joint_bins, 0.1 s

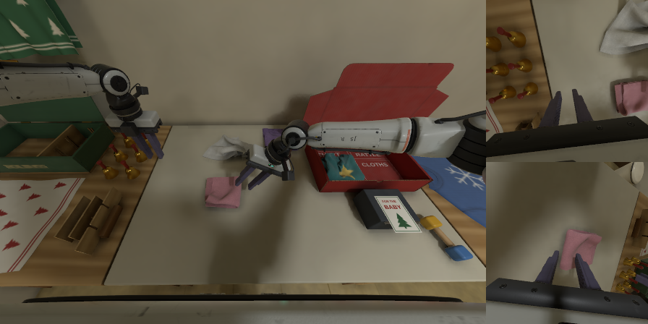R joints 85 31 -106 95 -80 46 -122, 458 -6 61, 0 49 -87, 1 87 49, 41. L joints 107 42 -124 79 107 -72 29, 542 314 124, 0 1 -100, -1 -100 -1, 28. Torso joints 346. Base. Head 0 50. Camera 147 0 551, 64 0 -77, 0 -100 0

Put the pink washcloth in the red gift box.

128 123 127 125 127 130 130 82 128 128 128 128 128 128 128 55 128 128 128 128 128 128
